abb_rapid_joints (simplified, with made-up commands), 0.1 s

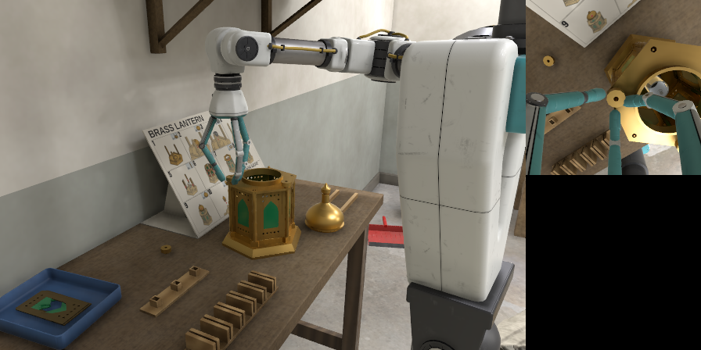R joints 91 47 -84 113 91 -95 -147, 554 -183 176, 0 1 -100, -84 -54 0, 24, tips 0 -18 199, 7 16 198, -16 12 199. Torso joints 352. Base. Camera -82 499 511, 59 -74 -33, -79 -62 -1
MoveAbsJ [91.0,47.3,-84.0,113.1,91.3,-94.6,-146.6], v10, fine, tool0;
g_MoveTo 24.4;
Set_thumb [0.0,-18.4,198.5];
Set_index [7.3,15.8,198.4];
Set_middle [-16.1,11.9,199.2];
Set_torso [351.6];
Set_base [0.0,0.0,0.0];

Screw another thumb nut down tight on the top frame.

MoveAbsJ [91.2,47.0,-84.0,112.6,91.3,-94.8,-146.6], v30, fine, tool0;
g_MoveTo 19.1;
Set_thumb [0.0,-15.4,199.5];
Set_index [13.3,6.7,199.3];
Set_middle [-13.1,7.9,199.2];
Set_base [0.0,0.1,0.0];
